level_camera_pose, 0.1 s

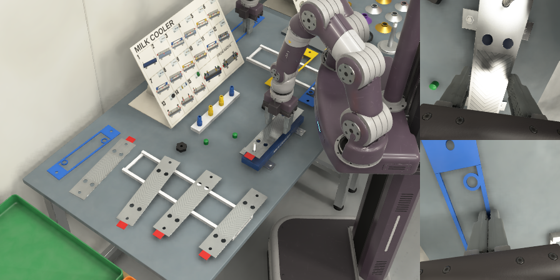R 149 1433 1915, 0 100 0, 80 0 -60, 5. L 216 1374 1346, 0 100 0, 80 0 -61, 57. Base. Camera 1445, 0 73 68, 100 0 0
R537858729500600500580500440005 L554844587500600500580500439057 B500500500

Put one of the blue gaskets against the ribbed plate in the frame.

R538855729500600500580500440000 L554847587500600500580500439048
